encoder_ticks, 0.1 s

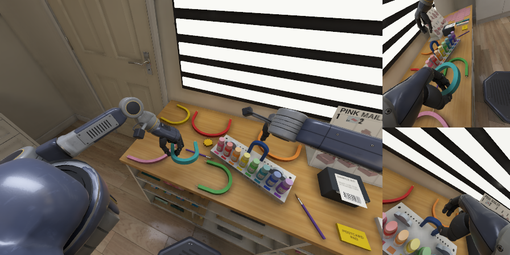R joints 27 98 -99 96 50 -72 91, 578 -82 217, 17 2 -99, 97 -19 16, 32, tips 15 23 124, 24 70 125, 6 70 125, -10 40 66, -22 39 59. L joints 81 71 -86 106 101 -74 -30, 384 236 159, -19 -10 -98, -56 83 3, 9, tips 15 -36 123, 24 -60 125, 5 -60 124, -11 -43 55, -22 -42 51. Torso joints 550. Base. Camera 107 33 653, 64 28 -72, 40 -92 0
2355,3165,920,3141,2617,1223,3089,32,15,23,124,24,70,125,6,70,125,-10,40,66,-22,39,59,2966,2852,1069,3253,3195,1202,1704,9,15,-36,123,24,-60,125,5,-60,124,-11,-43,55,-22,-42,51,550,0,0,2048

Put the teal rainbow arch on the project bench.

2317,3132,902,3027,2659,1222,3052,32,15,23,124,24,69,125,6,70,125,-10,41,66,-21,39,59,3039,2786,974,3293,3072,1285,1651,0,18,-64,110,22,-45,119,5,-46,117,-10,-43,56,-21,-41,51,552,0,0,2048
